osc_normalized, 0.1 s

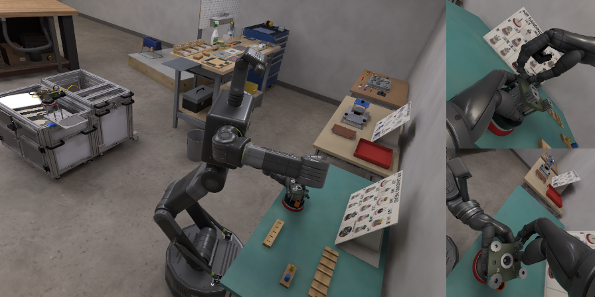R 407 51 946, 0 0 -100, 34 94 0, 19, tips 15 29 125, 24 63 126, 6 63 125, -10 40 66, -22 39 60. L 387 17 895, 33 -94 -9, -94 -33 2, 57, tips -7 -9 124, 29 -86 129, 2 -77 132, -13 -118 118, -30 -109 99. Base. Camera 105 -1127 1840, -9 82 -56, 97 21 14

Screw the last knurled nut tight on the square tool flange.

[0.000, 0.000, 0.000, 0.000, 0.000, 0.000, 0.94, 0.013, 0.093, -0.030, -0.011, -0.056, -0.016, 0.000, -0.046, -0.017, 0.001, 0.001, -0.008, 0.001, 0.000, -0.012, 0.000, 0.000, 0.000, 0.000, 0.000, 0.000, 0.11, 0.000, 0.000, 0.000, 0.000, 0.000, 0.000, 0.000, 0.000, 0.000, 0.000, 0.000, 0.000, 0.000, 0.000, 0.000, 0.000, 0.000, 0.000]
